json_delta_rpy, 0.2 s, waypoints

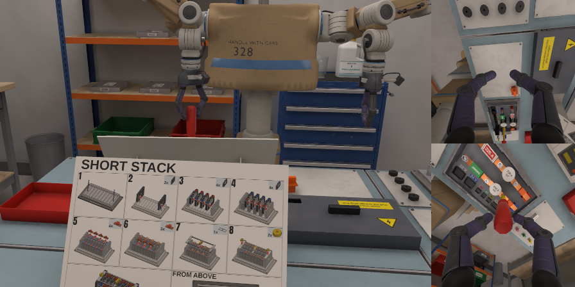R 329 -212 219, 0 -1 -100, 71 -71 0, 37, tips 0 -27 146, 0 27 147. L 347 332 226, 0 0 -100, 100 0 0, 24, tips 0 20 146, 0 -20 146. Base. Camera 1551 25 537, -94 -12 -32, -13 99 1

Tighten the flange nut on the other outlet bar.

{"right": {"position": {"x": 0.1, "y": -0.3, "z": 0.1}, "rotation": {"roll": 0.0, "pitch": 0.0, "yaw": -0.2}, "grip": 0.14, "thumb": {"thumb_x": 0.0, "thumb_y": 9.5, "thumb_z": -1.0}, "index": {"index_x": 0.0, "index_y": -11.5, "index_z": -1.5}}, "left": {"position": {"x": -0.1, "y": 0.0, "z": 0.0}, "thumb": {"thumb_x": 0.0, "thumb_y": 0.1, "thumb_z": 0.0}, "index": {"index_x": 0.0, "index_y": -0.1, "index_z": -0.1}}, "base": {"forward": 0.0, "left": 0.1, "turn_left": 0.0}}
